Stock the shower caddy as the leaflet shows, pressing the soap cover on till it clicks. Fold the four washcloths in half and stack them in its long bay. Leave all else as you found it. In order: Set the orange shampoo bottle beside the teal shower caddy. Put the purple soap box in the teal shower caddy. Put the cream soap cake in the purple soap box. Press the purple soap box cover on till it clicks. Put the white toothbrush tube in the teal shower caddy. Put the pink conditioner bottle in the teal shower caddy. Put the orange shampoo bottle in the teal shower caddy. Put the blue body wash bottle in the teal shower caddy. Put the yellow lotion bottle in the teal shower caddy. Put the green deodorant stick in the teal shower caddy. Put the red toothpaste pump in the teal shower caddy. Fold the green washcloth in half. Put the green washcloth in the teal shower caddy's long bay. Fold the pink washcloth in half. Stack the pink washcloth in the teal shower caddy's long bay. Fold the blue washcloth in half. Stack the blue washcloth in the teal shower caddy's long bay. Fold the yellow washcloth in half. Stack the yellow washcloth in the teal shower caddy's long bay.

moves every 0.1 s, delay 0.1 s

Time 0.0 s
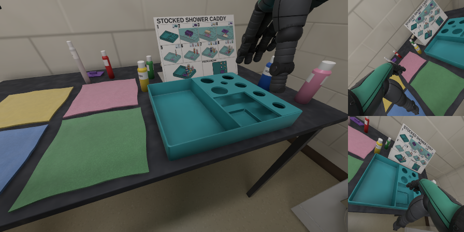C539 R539517305500600500504500600096t515488623i521606624m504606625r487607622l472604602e607516268 L438495298500600500496500400096t515512623i521394624m504394625r487393622l472396602e387510249 E503518

hold
R500497499 L500497499
R500490498501500500500e499492497 L500491498501500500500e500492498
R500482497e499485495 L500483497e500484496
R500476496e498479493 L500476495e500478495
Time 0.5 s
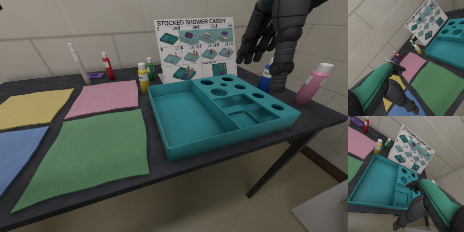C538 R539517306500600501504499600096t515488623i521606624m504606625r487607622l472604602e607517269 L439495299500600501496501400096t515512623i521394624m504394625r487393622l472396602e387511250 E503518

R500475497e496479494 L500474496e502477498
R500470500e494477495 L500470499e504474499
R500476501e495481495 L500476501500500500500e503478499
R500479500e497482495 L500479501e502480498
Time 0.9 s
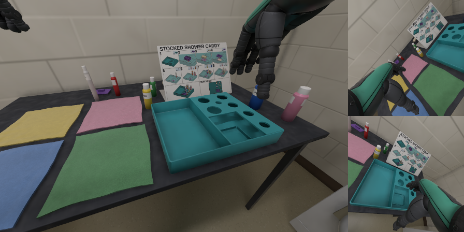C534 R539520313500600501505499600096t515488623i521606624m504606625r487607622l472604602e605522274 L439497305500600501496501400096t515512623i521394624m504394625r487393622l472396602e389514257 E503518

R500480500501500500500e497483494 L500481500e502481498
R500480500e498483494 L500480500e502481498
R500480500e497482494 L500480500e502480498
R500480500e497482495 L500479500e502480498
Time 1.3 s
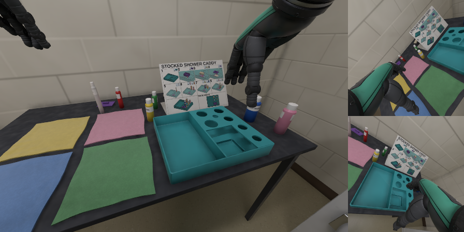C531 R539523319500600501505499600096t515488623i521606624m504606625r487607622l472604602e604526278 L439501312500600501496501400096t515512623i521394624m504394625r487393622l472396602e390518262 E503518

R500482500e497483495 L500481500e502482498
R500484501e497486496 L500484501e502484499
R500482501500500500500e496485496 L500483502e502483499
R500481501499500500500e495484496 L501481501e503480498
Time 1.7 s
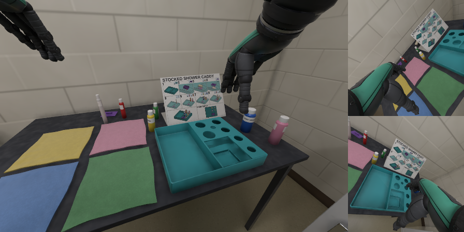C528 R540526324500600501505499600096t515488623i521606624m504606625r487607622l472604602e603530281 L439504317500600501496501400096t515512623i521394624m504394625r487393622l472396602e391521266 E503518

R500483501e496484496 L500482501e502480497
R500488501e498487495 L500487501499500500500e500484496
R500494502e499493496 L500494502e501490496
R500498502500500500500 L501499502
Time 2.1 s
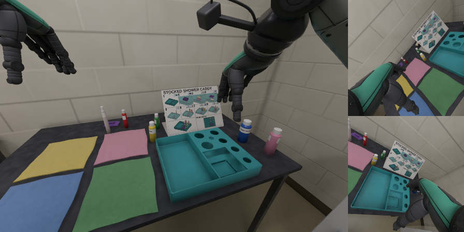C526 R540530329500600501505499600096t515488623i521606624m504606625r487607622l472604602e602535284 L440508322500600500496500400096t515512623i521394624m504394625r487393622l472396602e391524270 E503518

hold
L500499501
hold
hold
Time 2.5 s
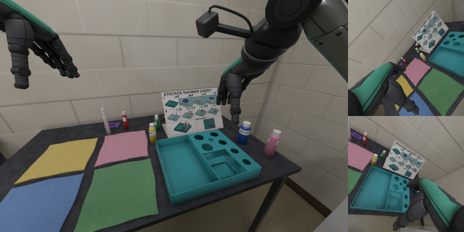C526 R540531329500600500505500600096t515488623i521606624m504606625r487607622l472604602e602535283 L440509323500600500496500400096t515512623i521394624m504394625r487393622l472396602e391525269 E503518

R500502499 L500502499
R500510500499500500500e501509502 L500510501e500509502
R500520502e502517504 L500519502499500500500e499517504
R500526503e505521504 L500526503e497522502
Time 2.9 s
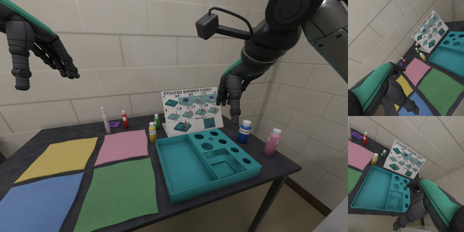C527 R540532328500600499505501600096t515488623i521606624m504606625r487607622l472604602e603536283 L440510322500600500496500400096t515512623i521394624m504394625r487393622l472396602e391525269 E503518

R500523502e505518504 L500523502e497520501
R500520499e504518505 L500520499e497520502
R500516497e503516505 L500516497e498518502
R501509497501500500500e502511505 L499509496501500500500e500514504
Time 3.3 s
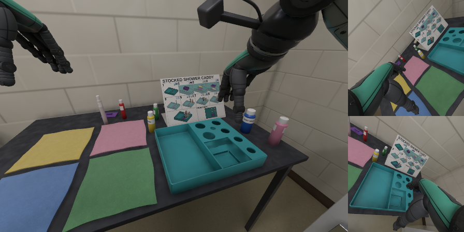C530 R539531323500600499505501600096t515488623i521606624m504606625r487607622l472604602e605532279 L439509317500600499496499400096t515512623i521394624m504394625r487393622l472396602e389523263 E503518

R500501497e500504504 L500501496
R500497498
hold
hold
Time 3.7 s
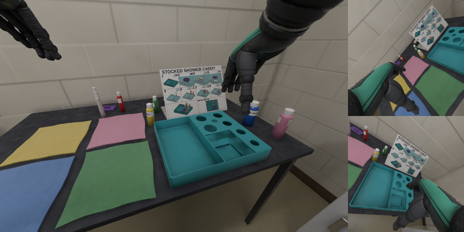C531 R539526320500600500505500600096t515488623i521606624m504606625r487607622l472604602e604529278 L439504313500600500495500400096t515512623i521394624m504394625r487393622l472396602e390520263 E503518

hold
B500499501
B500496505
B501491513
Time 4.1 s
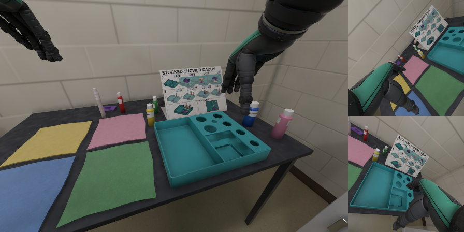C531 R539527320500600500505500600096t515488623i521606624m504606625r487607622l472604602e605529278 L439505314500600500496500400096t515512623i521394624m504394625r487393622l472396602e390520263 E503518

L501499499 B502485522
B502478531
B502473539
B503468546
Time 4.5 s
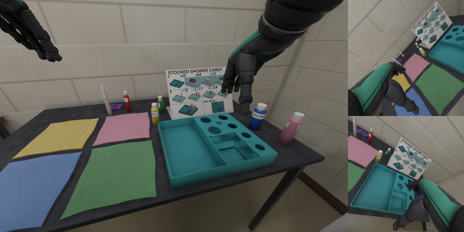C531 R539527320500600500505500600096t515488623i521606624m504606625r487607622l472604602e605529278 L439505314500600500496500400096t515512623i521394624m504394625r487393622l472396602e390520263 E503518

B505463553
B505458560
B506454566
B506450571
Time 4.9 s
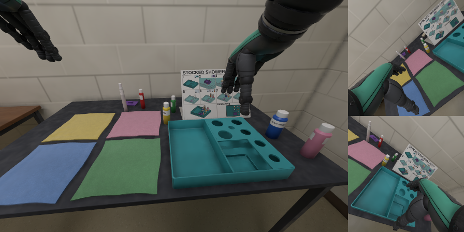C531 R539527320500600500505500600096t515488623i521606624m504606625r487607622l472604602e605529278 L439505314500600500496500400096t515512623i521394624m504394625r487393622l472396602e390520263 E503518

B507447576
B507445579
B508443582
B508442583
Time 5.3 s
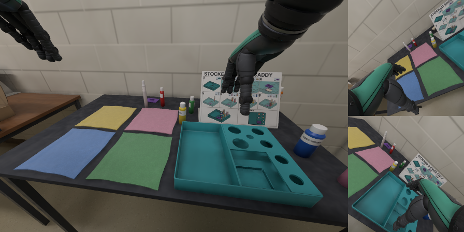C531 R539527320500600500505500600096t515488623i521606624m504606625r487607622l472604602e605529278 L439505314500600500496500400096t515512623i521394624m504394625r487393622l472396602e390520263 E503518

B509441584
B509441584
B508442584
B508444581
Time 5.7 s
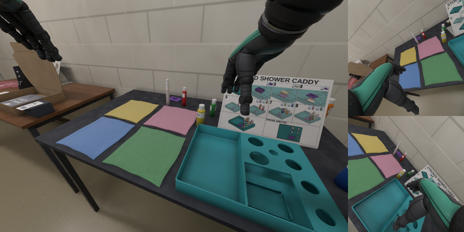C531 R539527320500600500505500600096t515488623i521606624m504606625r487607622l472604602e604529278 L439505314500600500496500400096t515512623i521394624m504394625r487393622l472396602e389520263 E503518

B507445578
B507448575
B506451571
B506455565
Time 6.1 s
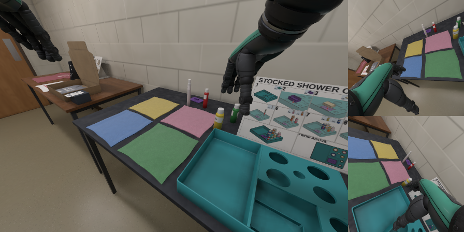C531 R539527320500600500505500600096t515488623i521606624m504606625r487607622l472604602e604529278 L439505314500600500496500400096t515512623i521394624m504394625r487393622l472396602e389520263 E503518

B505459558
B504463552
B503468545
B503474537
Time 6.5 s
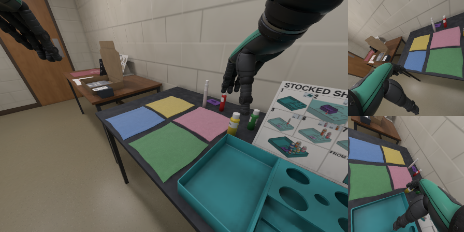C531 R539527320500600500505500600096t515488623i521606624m504606625r487607622l472604602e604529278 L439505314500600500496500400096t515512623i521394624m504394625r487393622l472396602e389520263 E503518

B502480529
B501486521
B500492512
hold
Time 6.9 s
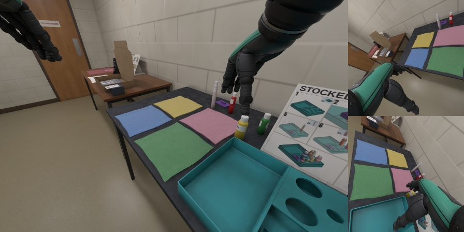C531 R539527320500600500505500600096t515488623i521606624m504606625r487607622l472604602e604529278 L439505314500600500496500400096t515512623i521394624m504394625r487393622l472396602e389520263 E503518

hold
hold
hold
hold
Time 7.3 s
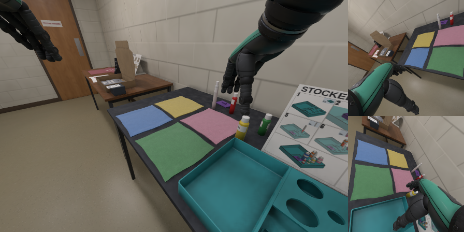C531 R539527320500600500505500600096t515488623i521606624m504606625r487607622l472604602e605529278 L439505314500600500496500400096t515512623i521394624m504394625r487393622l472396602e390520263 E503518

hold
hold
hold
E495500
E475502
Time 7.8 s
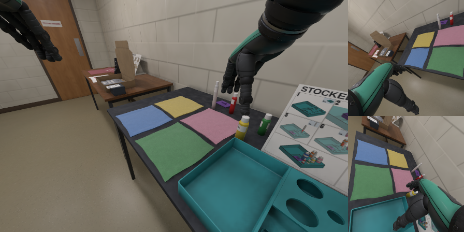C531 R539527320500600500504500600096t515488623i521606624m504606625r487607622l472604602e604529278 L439505313500600500496500400096t515512623i521394624m504394625r487393622l472396602e390520262 E503518

E444505
E410509
E382511
E368513
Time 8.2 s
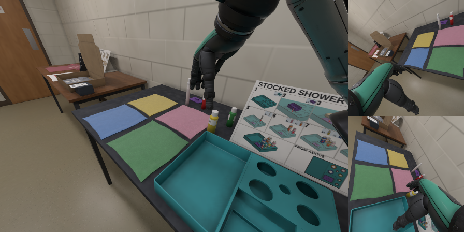C532 R510526326500600500474500597096t515488623i521606624m504606625r487607622l472604602e585528306 L417504290500600500526500403096t515512623i521394624m504394625r487393622l472396602e385520226 E485520

E369512
E386511
E416508
hold
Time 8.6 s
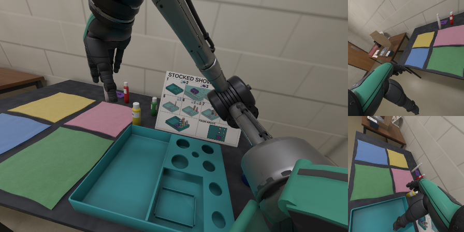C531 R462526317500600500431500572096t515488623i521606624m504606625r487607622l472604602e538528335 L398504240500600500569500428096t515512623i521394624m504394625r487393622l472396602e401519168 E456523

hold
hold
hold
hold
hold
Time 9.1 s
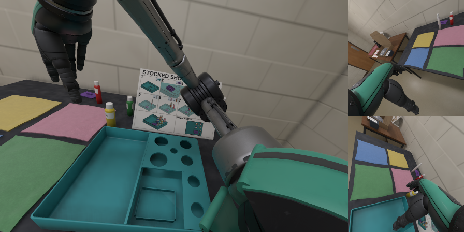C531 R456526313500600500426500567096t515488623i521606624m504606625r487607622l472604602e530528337 L398504232500600500575500433096t515512623i521394624m504394625r487393622l472396602e406519161 E451523

hold
E500505
E500526
E500557
E500591
E500615
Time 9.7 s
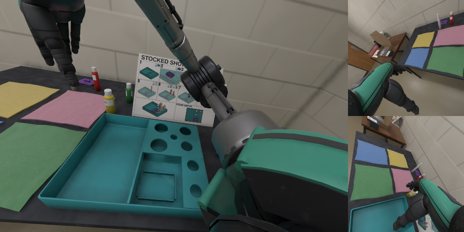C541 R455522315500600500426500567096t515488623i521606624m504606625r487607622l472604602e529524339 L397500233500600500575500433096t515512623i521394624m504394625r487393622l472396602e405516163 E451534

E500623
E500612
E500584
hold
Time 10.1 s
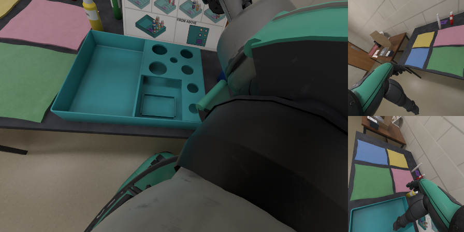C568 R454515323500600500426500567096t515488623i521606624m504606625r487607622l472604602e528517346 L396493241500600500574500433096t515512623i521394624m504394625r487393622l472396602e404509170 E451561

hold
hold
hold
hold
hold
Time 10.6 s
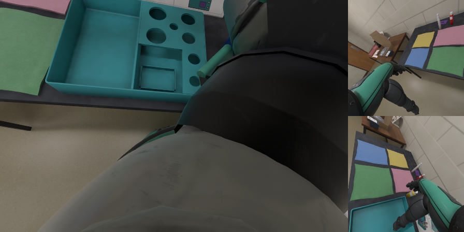C571 R454515324500600500426500567096t515488623i521606624m504606625r487607622l472604602e528517348 L396492242500600500574500433096t515512623i521394624m504394625r487393622l472396602e404508172 E451566

hold
E499495
E496474
E491442
E485411
E482393
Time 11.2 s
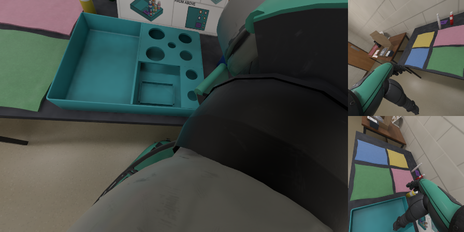C561 R452517319500600500424500565096t515488623i521606624m504606625r487607622l472604602e525519345 L396495235500600500576500436096t515512623i521394624m504394625r487393622l472396602e406510165 E450555

E482395
E486418
E492451
hold
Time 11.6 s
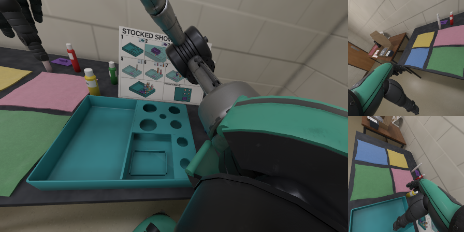C540 R447523310500600500420500559096t515488623i521606624m504606625r487607622l472604602e519525341 L397501223500600500581500441096t515512623i521394624m504394625r487393622l472396602e412516153 E446533

hold
hold
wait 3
B500497500
B500487502
